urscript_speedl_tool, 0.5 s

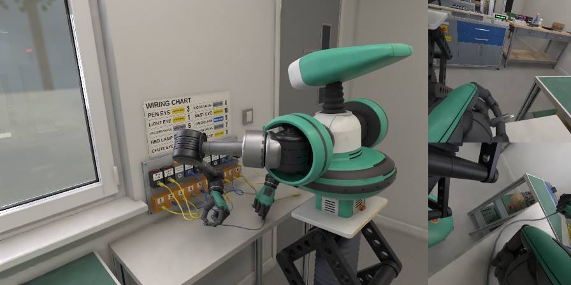R 189 651 1063, -24 97 11, -41 0 -91, 0, tips 21 44 80, 18 48 125, 6 44 74, -10 40 66, -22 38 60. L -50 548 850, -52 68 -52, -71 0 71, 2, tips 17 -34 106, 18 -57 108, 7 -45 63, -10 -43 56, -22 -42 51. Base. Camera 666, -1 27 96, 100 5 0

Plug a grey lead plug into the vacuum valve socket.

speedl(in_tool([-0.001, 0.000, -0.001, 0.00, 0.00, 0.00]), a=5) # right
rq_move(255) # right
set_thumb([0.000, 0.000, 0.000]) # right
set_index([0.000, 0.000, 0.000]) # right
set_middle([0.000, 0.000, 0.000]) # right
set_ring([0.000, 0.000, 0.000]) # right
set_little([0.000, 0.000, 0.000]) # right
speedl(in_tool([0.000, 0.000, 0.000, 0.00, 0.00, 0.00]), a=5) # left
rq_move(255) # left
set_thumb([0.000, 0.000, 0.000]) # left
set_index([0.000, 0.000, 0.000]) # left
set_middle([0.000, 0.000, 0.000]) # left
set_ring([0.000, 0.000, 0.000]) # left
set_little([0.000, 0.000, 0.000]) # left
set_base([0.000, 0.000, 0.000])
